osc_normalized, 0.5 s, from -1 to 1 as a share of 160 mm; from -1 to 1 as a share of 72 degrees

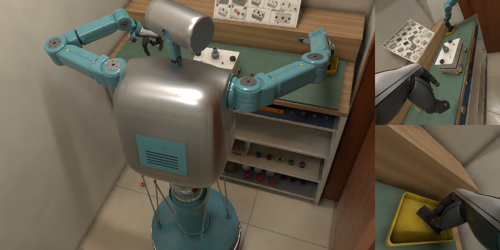R 683 -474 849, 0 0 -100, 85 -53 0, 4, tips 15 38 125, 21 56 126, 4 58 127. L 420 260 1003, -1 0 -100, -76 65 0, 28, tips 16 -17 125, 15 -76 126, 6 -43 74. Base. Camera -765 -413 1984, 60 29 -74, 32 -94 -10

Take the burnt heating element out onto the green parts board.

[0.003, 0.008, 0.131, 0.000, 0.000, 0.000, 1.00, 0.000, 0.000, 0.000, 0.000, 0.000, 0.000, 0.000, 0.000, 0.000, 0.000, 0.000, 0.000, 0.000, 0.000, 0.000, 0.41, 0.000, 0.000, 0.000, 0.000, 0.000, 0.000, 0.000, 0.000, 0.000, 0.000, 0.000, 0.000]
